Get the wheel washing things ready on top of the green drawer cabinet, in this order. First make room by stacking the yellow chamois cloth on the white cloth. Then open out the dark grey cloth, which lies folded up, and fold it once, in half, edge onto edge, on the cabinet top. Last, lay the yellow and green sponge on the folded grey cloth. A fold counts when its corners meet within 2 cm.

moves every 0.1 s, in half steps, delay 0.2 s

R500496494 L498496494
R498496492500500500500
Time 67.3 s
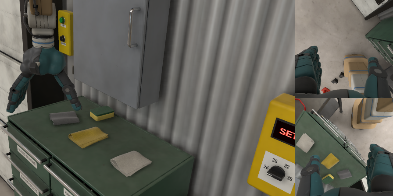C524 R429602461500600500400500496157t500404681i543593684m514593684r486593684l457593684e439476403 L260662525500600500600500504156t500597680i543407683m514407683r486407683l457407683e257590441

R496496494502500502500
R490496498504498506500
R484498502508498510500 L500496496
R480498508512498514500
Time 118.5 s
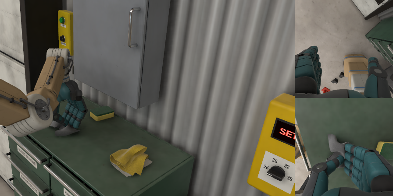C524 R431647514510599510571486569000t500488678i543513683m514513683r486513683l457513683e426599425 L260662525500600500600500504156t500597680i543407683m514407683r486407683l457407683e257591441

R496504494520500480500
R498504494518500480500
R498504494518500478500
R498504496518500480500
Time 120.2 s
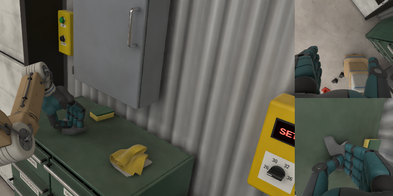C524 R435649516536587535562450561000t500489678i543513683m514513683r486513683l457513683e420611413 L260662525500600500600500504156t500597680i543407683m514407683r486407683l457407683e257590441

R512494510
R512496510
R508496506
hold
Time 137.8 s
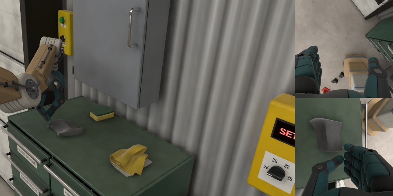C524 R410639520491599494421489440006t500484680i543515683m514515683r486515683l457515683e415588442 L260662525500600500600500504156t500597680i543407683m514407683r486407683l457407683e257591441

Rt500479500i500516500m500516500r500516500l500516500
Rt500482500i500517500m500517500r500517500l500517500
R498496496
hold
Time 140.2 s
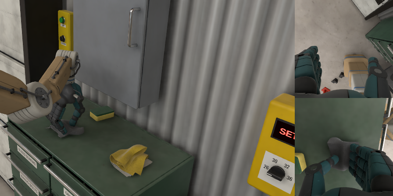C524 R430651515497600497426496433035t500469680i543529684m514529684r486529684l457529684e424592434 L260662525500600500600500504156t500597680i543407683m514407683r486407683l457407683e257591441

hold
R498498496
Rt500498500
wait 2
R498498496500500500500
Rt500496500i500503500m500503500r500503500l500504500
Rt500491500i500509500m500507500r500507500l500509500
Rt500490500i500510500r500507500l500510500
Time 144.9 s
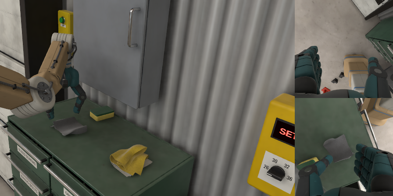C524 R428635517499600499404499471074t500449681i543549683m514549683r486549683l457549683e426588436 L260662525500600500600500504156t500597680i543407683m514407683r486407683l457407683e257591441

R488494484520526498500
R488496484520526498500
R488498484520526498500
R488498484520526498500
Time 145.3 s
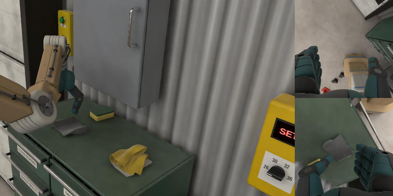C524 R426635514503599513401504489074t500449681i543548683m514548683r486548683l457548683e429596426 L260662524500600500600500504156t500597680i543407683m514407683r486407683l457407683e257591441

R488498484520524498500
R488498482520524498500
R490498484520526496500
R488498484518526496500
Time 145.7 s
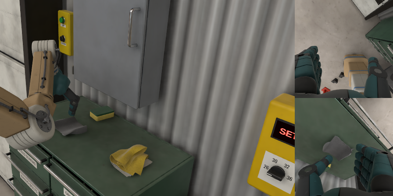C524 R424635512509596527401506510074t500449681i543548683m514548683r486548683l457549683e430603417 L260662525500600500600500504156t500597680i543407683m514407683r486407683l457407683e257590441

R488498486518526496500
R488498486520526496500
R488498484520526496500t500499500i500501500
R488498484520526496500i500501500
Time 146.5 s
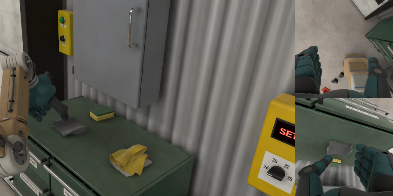C524 R420635506528583547413501549074t500449681i543549683m514549683r486549683l457549683e417617402 L260662525500600500600500504156t500597680i543407683m514407683r486407683l457407683e257590441

R488500486518526496500i500501500
R492498490512516498500i500501500
Ri500501500
Ri500501500
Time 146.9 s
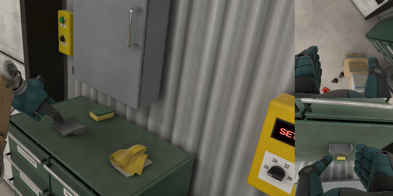C524 R417636504540575553425494566074t500449681i543549683m514549683r486549683l457549683e402624395 L260662525500600500600500504156t500597680i543407683m514407683r486407683l457407683e257590441

Ri500501500
Ri500501500
Ri500501500
Ri500501500
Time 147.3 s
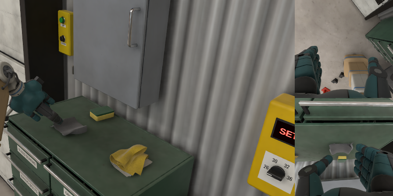C524 R417636504541574553425494566074t500449681i543549683m514549683r486549683l457549683e401624395 L260662525500600500600500504156t500597680i543407683m514407683r486407683l457407683e257590441

R500496498i500501500
Ri500501500
Ri500501500
Ri500501500
Ri500501500
R500498504494500504500t500502500i500499500m500499500r500499500l500499500
R504502516484500512500t500509499i500496500m500496500r500496500l500496500
R506504524476502518500t500505500i500495500m500495500r500495500l500495500
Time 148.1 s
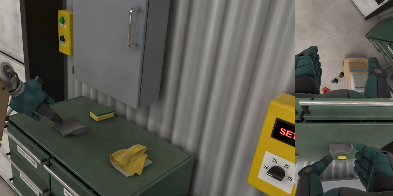C524 R417636504540576552425494566074t500449681i543548683m514548683r486548683l457548683e403623396 L260662524500600500600500504156t500597680i543407683m514407683r486407683l457407683e257590441

R508504526472502522500t500504500i500495500m500495500r500495500l500495500
R508504526472502522500t500504500i500495500m500495500r500495500l500495500
R508502524474502522500i500495500m500495500r500495500l500495500
R506502524474502522500t500507499i500498500m500498500r500498500l500498500
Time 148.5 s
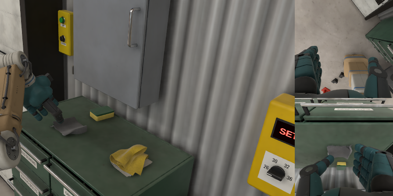C524 R419638509531588537427497568065t500454680i543544683m514544683r486544683l457544683e411616408 L260662525500600500600500504156t500597680i543407683m514407683r486407683l457407683e257590441

R506502524474502522500t500502500i500498500m500498500r500498500l500498500
R506502526474502522500t500505500i500495500m500495500r500495500l500495500
R506504526474502520500t500505500
R504506524478502520500i500495500m500495500r500495500l500495500
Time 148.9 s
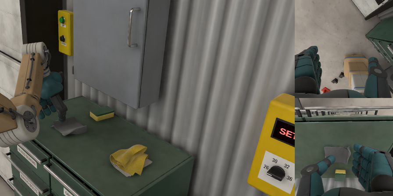C524 R420640516514598515429500570057t500458680i543540683m514540683r486540683l457540683e419601427 L260662525500600500600500504156t500597680i543407683m514407683r486407683l457407683e257591441

R502510518480500518500t500505500i500495500m500495500r500495500l500495500
R502516508486500512500t500505500i500495500m500495500r500495500l500495500 L498496494
R500524502i500498500m500498500r500498500l500498500
R498530496t500512497i500495499m500495499r500495499l500495499
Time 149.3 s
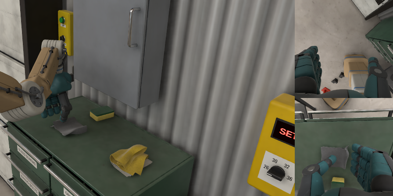C524 R421643520502600499429502570047t500462680i543535683m514535683r486535683l457535683e419592436 L260662525500600500600500504156t500597680i543407683m514407683r486407683l457407683e257591441

R498534494t500502500i500499500m500499500r500499500l500499500
R500526494t500508498i500496499m500496499r500496499l500496499
R498510496t500497501i500500501m500500501r500500501l500500501
hold
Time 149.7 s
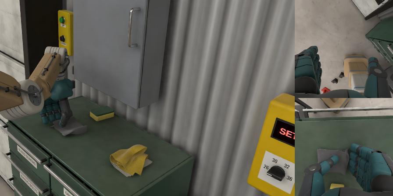C524 R422651520501600498429502570037t500469679i543531683m514531683r486531683l457531683e417592437 L260662525500600500600500504156t500597680i543407683m514407683r486407683l457407683e257591440

Rt500495502
Ri500501500m500501500r500501500l500501500
Rt500496502
Rt500497501
Rt500497501
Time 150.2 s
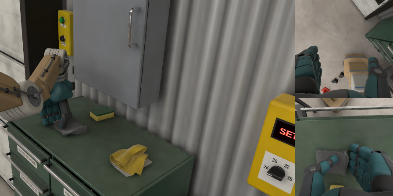C524 R421651520502600499429502570040t500466681i543531684m514531684r486531684l457531684e417592437 L260662525500600500600500504156t500597680i543407683m514407683r486407683l457407683e257591441

hold
Rt500503500i500497500m500497500r500497500l500497500
R498498498t500502500i500499500m500499500r500499500l500499500
Rt500506498i500498499m500498499r500498499l500498499
R496498500t500506500i500496500m500496500r500496500l500496500
R494498500t500506500i500495500m500495500r500495500l500495500
Rt500510500i500490500m500490500r500490500l500490500
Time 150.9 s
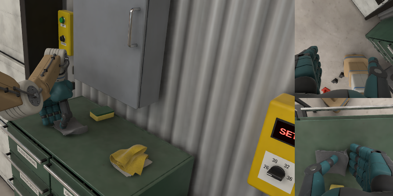C524 R421651520502600498429502570037t500468680i543530683m514530683r486530683l457530683e417592437 L260662525500600500600500504156t500597680i543407683m514407683r486407683l457407683e257590441

Rt500512500i500488500m500488500r500488500l500488500
Rt500505500i500495500m500495500r500495500l500495500
Rt500505500i500495500m500495500r500495500l500495500
Rt500501500i500495500m500495500r500495500l500495500
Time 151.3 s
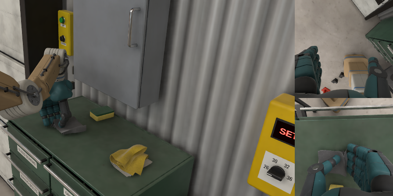C524 R421651521502600499429502570018t500476680i543519683m514519683r486519683l457519683e416592438 L260662525500600500600500504156t500597680i543407683m514407683r486407683l457407683e257590441

hold
Ri500494500m500494500r500494500l500494500
Ri500494500m500494500r500500499l500494500
Ri500493499m500493499l500493499
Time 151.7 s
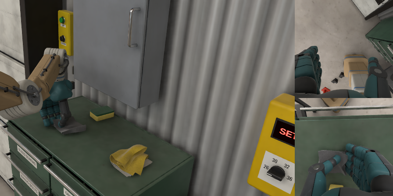C524 R421651521502600499429502570015t500476681i543516684m514516684r486516684l457516684e416592438 L260662525500600500600500504156t500597680i543407683m514407683r486407683l457407683e257590441

Ri500493499m500493499r500502499l500493499
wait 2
Ri500494499m500494499l500494499
Rt500502499i500494499m500494499l500494499
R500498494
Ri500494499m500494499l500494499
Rt500502499
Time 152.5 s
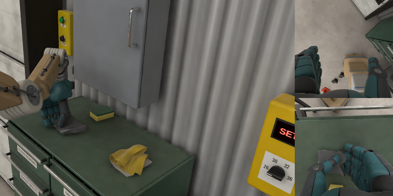C524 R421651521502600499429502570012t500475681i543512684m514512684r486512684l457512684e416592438 L260662525500600500600500504156t500597680i543407683m514407683r486407683l457407683e257590441

Ri500494500m500494500l500494500
Rt500504498i500498499m500498499r500498499l500498499
Rt500509497i500496498m500496498r500496498l500496498
Rt500514495i500494497m500494497r500494497l500494497
hold
Rt500513496
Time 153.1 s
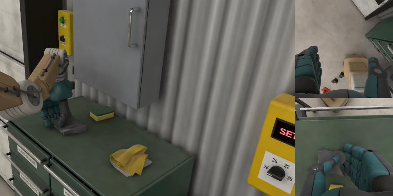C524 R421651521502600499429502570010t500475680i543510684m514510684r486510684l457510684e417592438 L260662525500600500600500504156t500597680i543407683m514407683r486407683l457407683e257591441

hold
hold
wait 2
R500482494
R502466494
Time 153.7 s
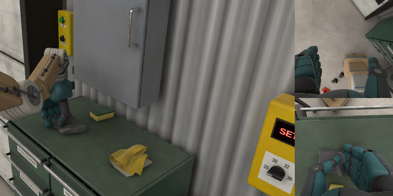C524 R421651521502600499429502570007t500477679i543510683m514510683r486510683l457510683e417592438 L260662525500600500600500504156t500597680i543407683m514407683r486407683l457407683e257590441

R504458492
R504458492i500497499m500497499r500497499l500497499
R504456492t500506498
R502454492
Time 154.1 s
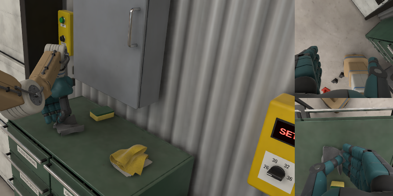C524 R422646520502600499429502570000t500483678i543507682m514507682r486507682l457507682e418591437 L260662525500600500600500504156t500597680i543407683m514407683r486407683l457407683e257591441

R502450492504500498500i500497499m500497499l500497499
R502446492506498496500r500497499
R504444490512498492500
R504442488518500492500
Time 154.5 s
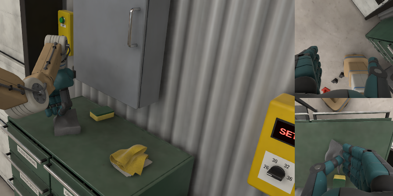C524 R423637519502600500429501570000t500484678i543507682m514507682r486507682l457507682e421590437 L260662525500600500600500504156t500597680i543407683m514407683r486407683l457407683e257591441

R504442486520500492500
R502442486518498492500
R502444486516498490500
R502448488514498492500
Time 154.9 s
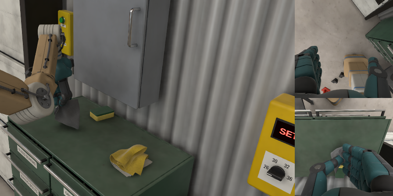C524 R424625517508599513428497569000t500484678i543506682m514506682r486506682l457506682e427592432 L260662525500600500600500504156t500597680i543407683m514407683r486407683l457407683e257591441

R500466492508498496500
R500486496
hold
hold
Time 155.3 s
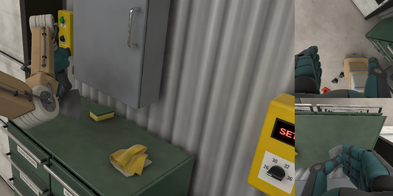C524 R425615516513596523427493568000t500484678i543506682m514506682r486506682l457506682e430592429 L260662525500600500600500504156t500597680i543407683m514407683r486407683l457407683e257590441

hold
hold
hold
hold
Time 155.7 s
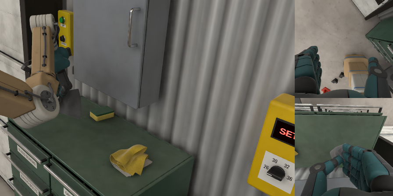C524 R425615516513597523427494568000t500484678i543506682m514506682r486506682l457506682e430592429 L260662525500600500600500504156t500597680i543407683m514407683r486407683l457407683e257590441

hold
hold
hold
hold
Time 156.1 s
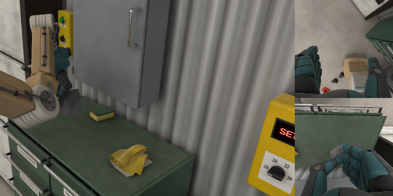C524 R425615516513597523427494568000t500484678i543506682m514506682r486506682l457506682e430592429 L260662525500600500600500504156t500597680i543407683m514407683r486407683l457407683e257590441

hold
hold
hold
hold
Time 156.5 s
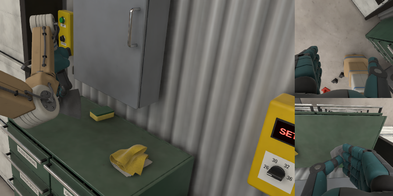C524 R425615516513597523427494568000t500484678i543506682m514506682r486506682l457506682e430592429 L260662525500600500600500504156t500597680i543407683m514407683r486407683l457407683e257590441

R482488514
R472484522t500509497i500496499m500496499r500496499l500496499
R512498486
R552518450
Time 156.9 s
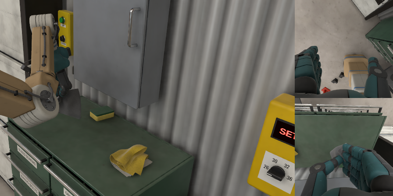C524 R423614518512597523427493568000t500484678i543506682m514506682r486506682l457506682e427591432 L260662525500600500600500504156t500597680i543407683m514407683r486407683l457407683e257590441

R516500486502500500500t500510496i500495498m500495498r500495498l500495498
R458476540 L502492492
R482492514
R536522460 L492502500
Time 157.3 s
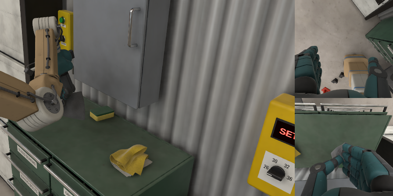C524 R426615516512596524427493567000t500484678i543506682m514506682r486506682l457506682e428591431 L261661524500600500600500504156t500597680i543407683m514407683r486407683l457407683e257591441

R518508478
R462476528 L506490488
R462476526
R498500490 L494502500
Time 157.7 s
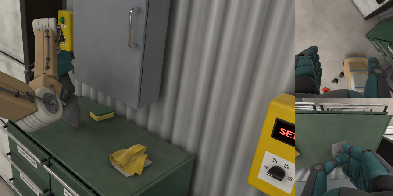C524 R428617514513596523427494568000t500484678i543505682m514506682r486506682l457505682e433592427 L260662525500600500600500504156t500597680i543407683m514407683r486407683l457407683e257591441

R518508478
R512500484 L502492492
hold
R496496498 L500496496
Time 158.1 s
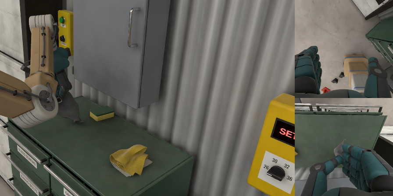C524 R425616516513596523427494568000t500484678i543506682m514506682r486506682l457505682e430592429 L260662525500600500600500504156t500597680i543407683m514407683r486407683l457407683e257590441

R494496500
hold
L498496494
hold
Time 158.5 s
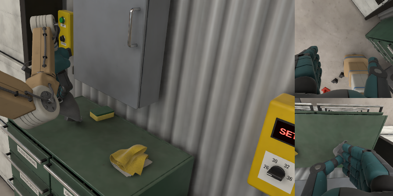C524 R425615516513596523427493568000t500484678i543506682m514506682r486506682l457505682e430592429 L260662525500600500600500504156t500597680i543407683m514407683r486407683l457407683e257590441

hold
hold
hold
hold
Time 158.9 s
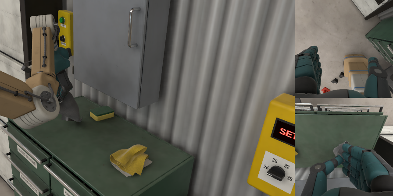C524 R425615516513596523427494568000t500484678i543506682m514506682r486506682l457505682e431592429 L260662525500600500600500504156t500597680i543407683m514407683r486407683l457407683e257591441

hold
hold
hold
hold
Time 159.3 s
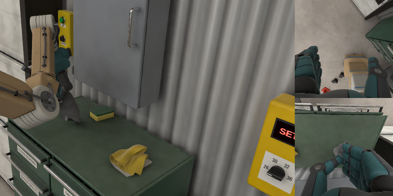C524 R425615516513596523427494568000t500484678i543506682m514506682r486506682l457505682e431592429 L260662525500600500600500504156t500597680i543407683m514407683r486407683l457407683e257590441

hold
hold
hold
hold
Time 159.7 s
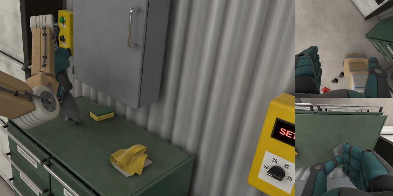C524 R425615516513596523427494568000t500484678i543506682m514506682r486506682l457505682e431592429 L260662525500600500600500504156t500597680i543407683m514407683r486407683l457407683e257590441

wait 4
R496486498e488490510 L498488494e504474512
R496470498e488474510 L498472494e504458512
R496454498e490458512 L498454496e504444514
R498446496e492452512 L498446494e504440514
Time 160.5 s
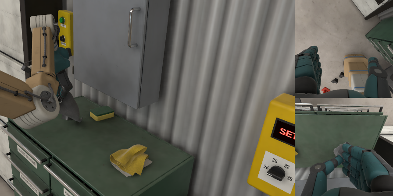C524 R425615516513596523427494568000t500484678i543506682m514506682r486506682l457505682e430591429 L260661525500600500600500504156t500597680i543407683m514407683r486407683l457407683e257590441

R498446496e492452512 L498446494e504440514
R498450498e490454512 L498452496e504440514
R498464498e488462508 L500464496e506440516
R498482498e488476504 Le508452514
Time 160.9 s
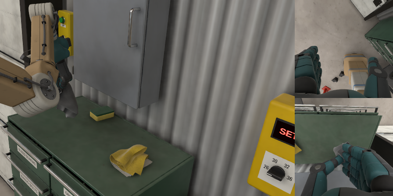C524 R425603516513596523427494568000t500484678i543506682m514506682r486506682l457505682e431580430 L260650524500600500600500504156t500597680i543407683m514407683r486407683l457407683e257579440

L498494494
hold
R498494496
hold
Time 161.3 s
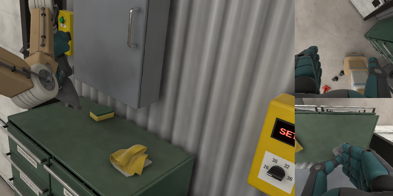C524 R425601516513596523427494568000t500484678i543506682m514506682r486506682l457505682e430577429 L260647525500600500600500504156t500597680i543407683m514407683r486407683l457407683e257576441

hold
hold
hold
hold
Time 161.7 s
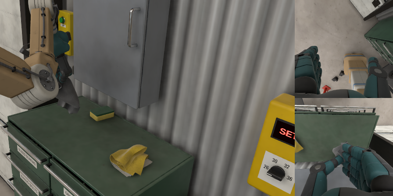C524 R425600516513596523427494568000t500484678i543506682m514506682r486506682l457505682e430577429 L260647525500600500600500504156t500597680i543407683m514407683r486407683l457407683e257576440

hold
hold
hold
hold
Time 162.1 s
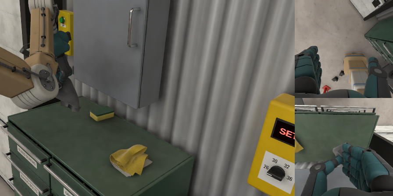C524 R425600516513596523427494568000t500484678i543506682m514506682r486506682l457505682e430577429 L260647525500600500600500504156t500597680i543407683m514407683r486407683l457407683e257576440

hold
hold
hold
hold
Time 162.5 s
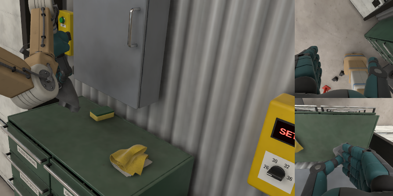C524 R425600516513596523427494568000t500484678i543506682m514506682r486506682l457505682e430577429 L260647525500600500600500504156t500597680i543407683m514407683r486407683l457407683e257576440

hold
hold
hold
hold
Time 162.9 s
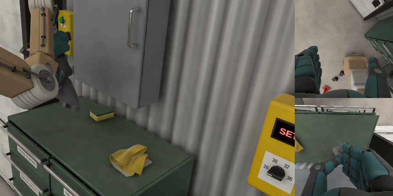C524 R425600516513596523427494568000t500484678i543506682m514506682r486506682l457505682e430577429 L260647525500600500600500504156t500597680i543407683m514407683r486407683l457407683e257576440

hold
hold
hold
hold
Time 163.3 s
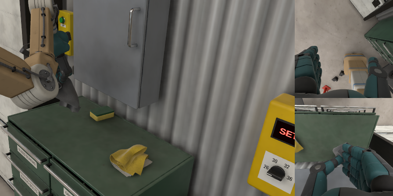C524 R425600516513596523427494568000t500484678i543506682m514506682r486506682l457505682e430577429 L260647525500600500600500504156t500597680i543407683m514407683r486407683l457407683e257576440

hold
hold
hold
hold
